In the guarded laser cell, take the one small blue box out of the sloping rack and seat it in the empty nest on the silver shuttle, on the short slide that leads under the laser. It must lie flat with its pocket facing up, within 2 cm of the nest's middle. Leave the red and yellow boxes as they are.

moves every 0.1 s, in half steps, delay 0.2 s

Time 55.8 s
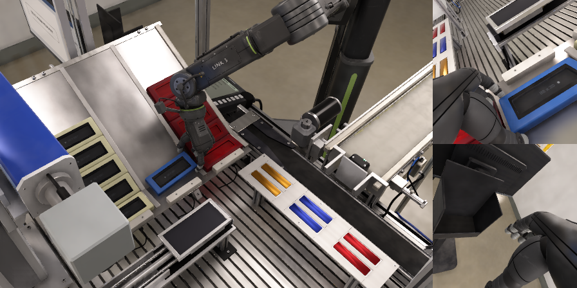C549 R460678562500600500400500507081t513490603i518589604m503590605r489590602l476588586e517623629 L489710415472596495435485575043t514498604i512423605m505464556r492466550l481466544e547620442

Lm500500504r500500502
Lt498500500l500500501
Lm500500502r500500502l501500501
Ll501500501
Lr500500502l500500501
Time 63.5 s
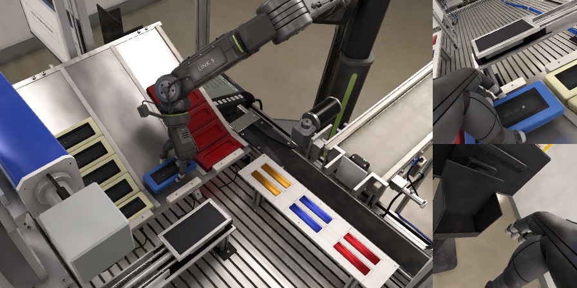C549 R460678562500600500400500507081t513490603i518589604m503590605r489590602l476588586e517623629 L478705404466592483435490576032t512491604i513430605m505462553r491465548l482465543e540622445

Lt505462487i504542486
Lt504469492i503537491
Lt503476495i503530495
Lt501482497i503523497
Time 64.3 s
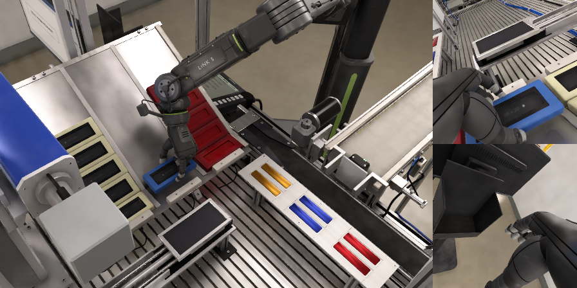C549 R460678562500600500400500507081t513490603i518589604m503590605r489590602l476588586e517623629 L478704404466592482435491576034t513492605i512430605m505462553r492464547l482465543e540622445

L504486500t504453483i506543483
L504482498498500498500t504453482i506545482
L503478494t505453482e497492506
L505474491t505455483m500500499e498490504
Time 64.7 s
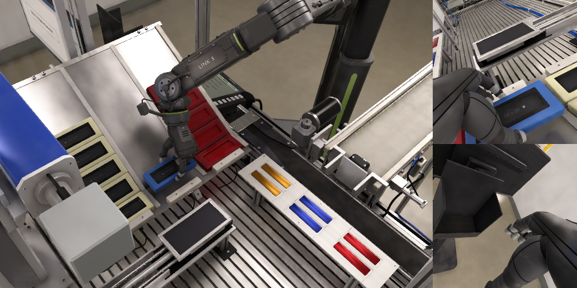C549 R460678562500600500400500507081t513490603i518589604m503590605r489590602l476588586e517623629 L478703404466592482435491576032t513491605i513430605m505462553r492464547l482465543e541622445

L507472487t504461486i505544485
L508470483498500498500t503468491i504539490
L512470479t502475495i503532494
L511470475t502480496i502526496
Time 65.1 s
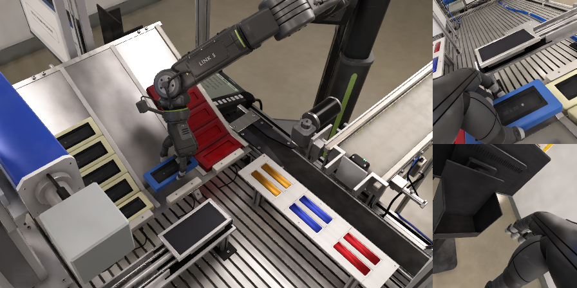C549 R460678562500600500400500507081t513490603i518589604m503590605r489590602l476588586e517623629 L478699402467593482435492576031t513488604i513428605m505462553r492464547l482465543e542620445

L515472470498502498500t501483497i501521497
L517474466t502484498i501518498
L518476462496500498500t502479497i502523497
L520478458t503468492i504533492m500500501
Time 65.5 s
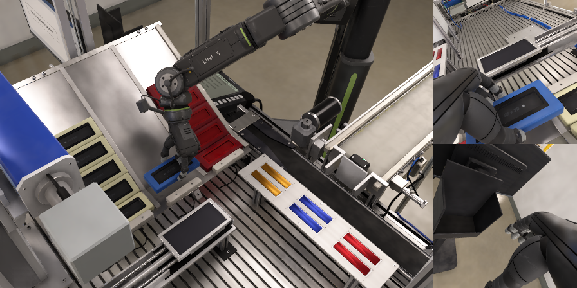C549 R460678562500600500400500507081t513490603i518589604m503590605r489590602l476588586e517623629 L480695396468593481436493576033t513491604i512429605m505462552r491464547l482465543e544619444

L523480455496500498500t504455484i506544484
L525482451t504453482i506545482
L525484449
L525486447498500498500t504455483m500500499
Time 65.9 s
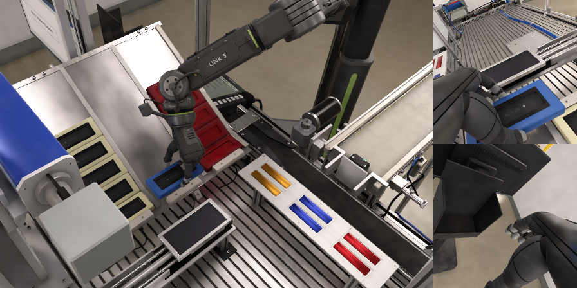C549 R460678562500600500400500507081t513490603i518589604m503590605r489590602l476588586e517623629 L483692388469593479436495576032t514490604i512430605m505462553r492464547l482465543e547620442

L526492445496500498500t503462488i507542487
L526496445t501469492i506536491
L527498447496502498500t500476495i505529495
L525500451t499482497i504523497
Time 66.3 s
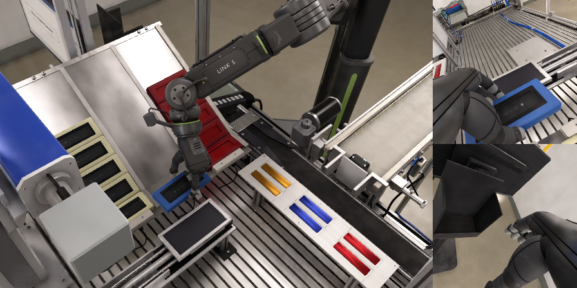C549 R460678562500600500400500507081t513490603i518589604m503590605r489590602l476588586e517623629 L487690379469593478436497576032t514489604i511428605m505462552r492464547l482465543e549622440

L523502455t499485498i500519498
L520504460498500498500t501483498i501519498
L518504464496500498500t502475495i502527495
L515506468t503463489i504537489m500500501
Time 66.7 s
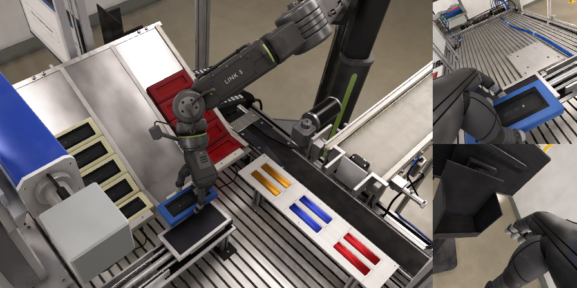C549 R460678562500600500400500507081t513490603i518589604m503590605r489590602l476588586e517623629 L491691371470593478436498577033t512491604i512429605m505462552r492464547l482465543e550626439

L513508472t505455484i506544483
L512510479t505454482i508545482
L510510485498500498500t505455483
L509508489t503459486i507542485m500500499
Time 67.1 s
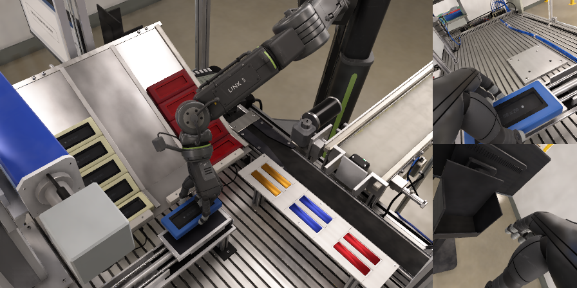C549 R460678562500600500400500507081t513490603i518589604m503590605r489590602l476588586e517623629 L492693366471593477436499577032t513490604i511430605m505462553r492464547l482465543e548629438

L507508493t502467491i505538490
L506506497498500500500t501474494i504532494
L506504499t500481497i504524497
L506502499t500489499i504515500m500500499r500499499l500500499
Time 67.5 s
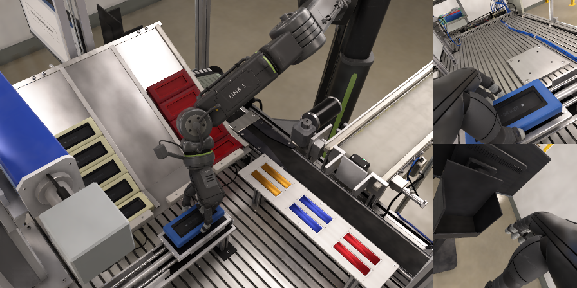C549 R460678562500600500400500507081t513490603i518589604m503590605r489590602l476588586e517623629 L493695364471593476436500577032t513489604i510428605m505462552r492464547l482465543e547631438

Lt500494500i502509500m500501500
Lt500490499i501512499m500500501r500501501l500500501
Lt501481498i501519498m500500502l500501502
Lt502468493i502529493m500500502r500501502
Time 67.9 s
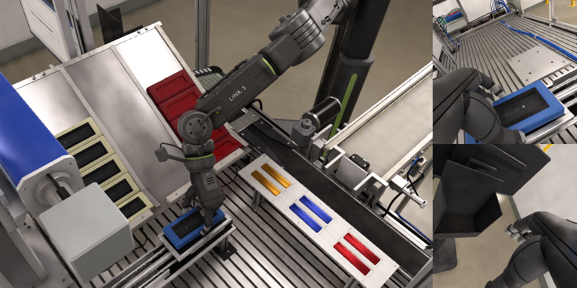C549 R460678562500600500400500507081t513490603i518589604m503590605r489590602l476588586e517623629 L493696363471593476436501577034t512493605i513430605m505463552r492463546l482465542e547631438

Lt505456486i505541486
Lt506452482i506545482r500500499l501500500
Lm500500499l501499499
Lt504454482
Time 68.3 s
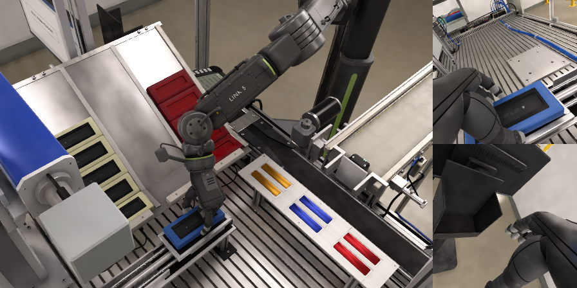C549 R460678562500600500400500507081t513490603i518589604m503590605r489590602l476588586e517623629 L493696363471593476436501577032t513491605i511430605m505463554r492464548l482466544e547631438

L504498504t503460487i507542486r500499499
Lt502468491i505538490
L504500502502498500500t501475494i505532494
L504502502502496498500t500481497i504524497m500499499l500500499
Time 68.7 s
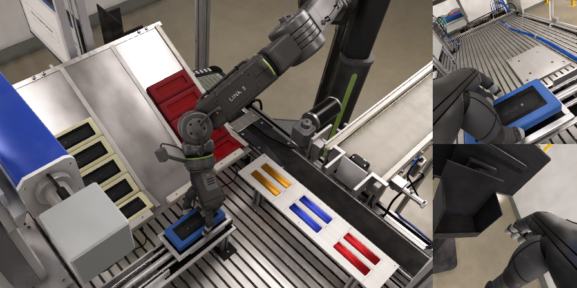C549 R460678562500600500400500507081t513490603i518589604m503590605r489590602l476588586e517623629 L493696363471593476436501577031t513489604i510428605m505462553r492464547l482465543e547631438

L506502501502496498500t500486498i504518498
L506502501502496498500t500486499i502516499
L504502502t501481497i502521497
Lt502470493i503530493m500501501r500500501l500500501
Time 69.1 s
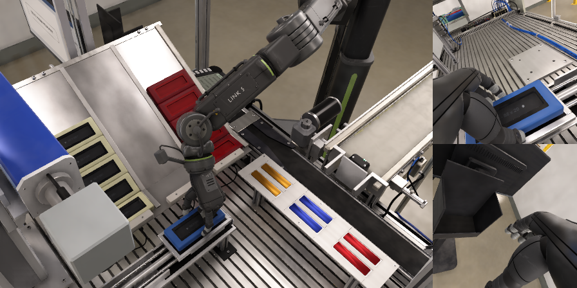C549 R460678562500600500400500507081t513490603i518589604m503590605r489590602l476588586e517623629 L494697363473593476435500576034t512491604i513429605m505462552r492464547l482465542e546633439

Lt504456485i504542485
Lt505453483i505545482
Lt506454482i504546481
Lt507455483r500500499
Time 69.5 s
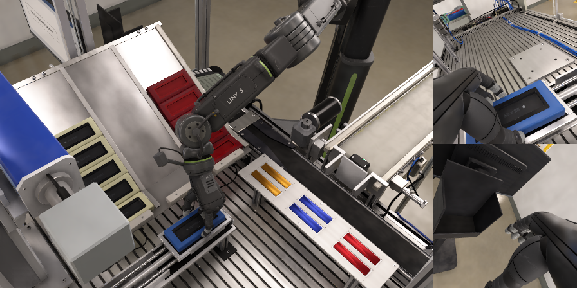C549 R460678562500600500400500507081t513490603i518589604m503590605r489590602l476588586e517623629 L494697363473593476434500575032t510490604i515430605m505462553r492464548l482465543e545633439

Lt507461487i503542486m500500499
Lt506468491i503538490
Lt505474495i502532494
Lt503483497i500522497
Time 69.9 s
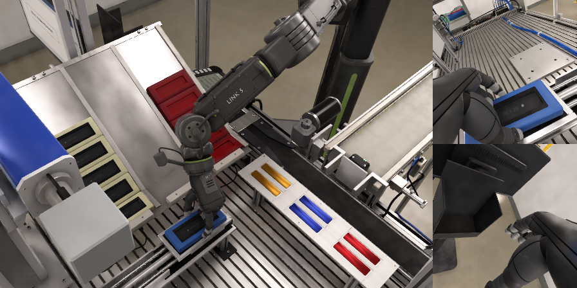C549 R460678562500600500400500507081t513490603i518589604m503590605r489590602l476588586e517623629 L494697363473593476434500575031t512489604i515428605m505462553r492464547l482465543e545633439

Lt501493499i496507499
L502498504t499498500i498498500
Lt499499500i500497500
Lt499500500i500498500
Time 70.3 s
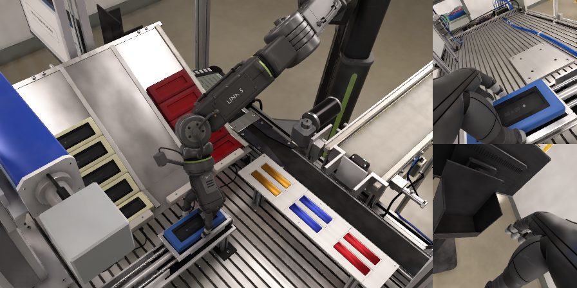C549 R460678562500600500400500507081t513490603i518589604m503590605r489590602l476588586e517623629 L494697363473593476434500575034t513491604i514428605m505463552r492464547l482465543e545633439

Lt500497500i499503500m500501510r500503509l501502507
Lt501490499i499511500m500501509r500502507l501502506
Lt501482498i500518499m500500505r500501504l501501503
Lt501479497i501520498m500500498r500500498l500500498
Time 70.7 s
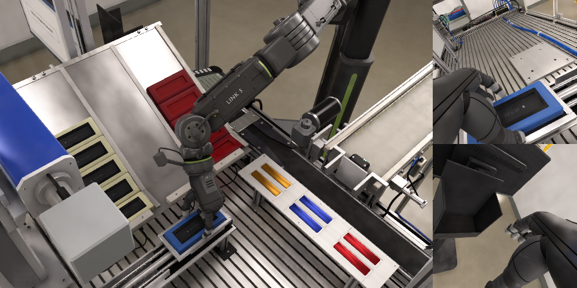C549 R460678562500600500400500507081t513490603i518589604m503590605r489590602l476588586e517623629 L494697363473593476434500575034t512491604i513426605m506464557r492466551l482466546e545633439

Ll500500498
Lm500500497r500500498l500500498
Lt502482497i502518498m500500497r500500498l500500498
Lt501483498i501516499r500500498
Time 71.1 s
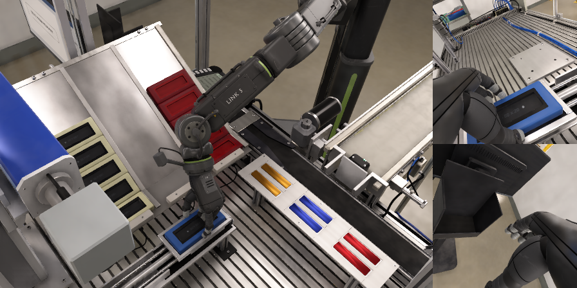C549 R460678562500600500400500507081t513490603i518589604m503590605r489590602l476588586e517623629 L494697363473593476434500575032t512490604i512428605m506464557r492466551l482467546e545633439

Lt501492499i501508500m500500499r500500499
Lt499500500i499500500m500500502r500500501l500500501
Lt500501500i500499500
Lt500501500i500499500
Lt500502500i500498500
Lt500503500i500498500
Lt501508500i500494500m500500502r500500502l500500501
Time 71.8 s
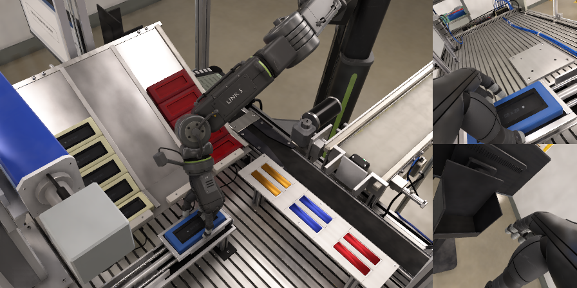C549 R460678562500600500400500507081t513490603i518589604m503590605r489590602l476588586e517623629 L494697363473593476434500575036t512492604i513425605m506464557r492466551l482467546e545633439

Li500496500m500500503l500500503
Li500498500m500500504
Lr500500502l501501502
L502494504t500506500i500496500l500500501
L502492504t500510499i500490499m500500501r500500502l500500501
